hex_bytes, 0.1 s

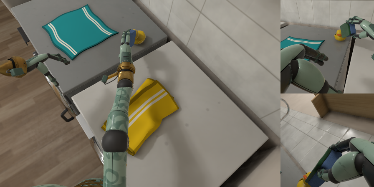R -30 603 501, -3 61 79, 8 -79 61, 50, tips 13 34 104, 19 96 101, 3 98 104. L -244 570 352, 67 73 -14, -21 0 -98, 80, tips 13 7 104, 18 -86 105, 3 -85 105. Camera 710, 5 90 44, 100 -6 0

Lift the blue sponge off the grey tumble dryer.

8008008008008008008F6800800800800800800800800800800800800800800800000800800800800800800800800800
